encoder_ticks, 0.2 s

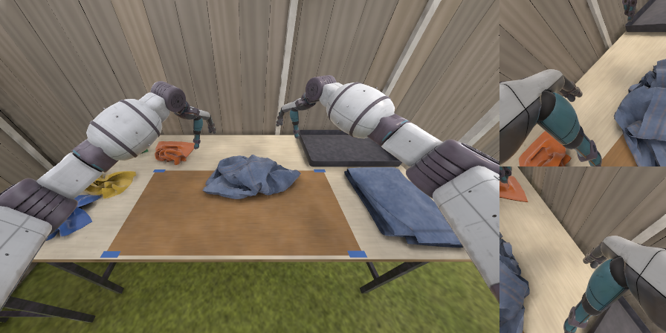R joints 101 33 -66 66 73 -62 -1, 968 -192 993, 0 0 -100, 87 49 0, 119, tips 21 -12 152, 30 128 154, 6 129 154. L joints 88 39 -50 86 57 -72 14, 890 210 992, 0 -1 -100, -93 36 0, 119, tips 21 12 152, 30 -128 154, 6 -129 154. Torso joints 453. Base. Head 0 42. Camera 214 0 1416, 74 0 -67, 0 -100 0
3195,2426,1298,2796,2875,1345,2033,119,21,-12,152,30,128,154,6,129,154,3048,2491,1475,3021,2699,1230,2210,119,21,12,152,30,-128,154,6,-129,154,453,0,0,2048,2047,2526

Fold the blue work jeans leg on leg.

3171,2446,1282,2880,2830,1357,2127,102,21,-2,153,30,118,155,6,118,154,3017,2493,1461,3089,2619,1213,2346,102,21,2,153,30,-118,155,6,-118,154,453,0,0,2048,2047,2526
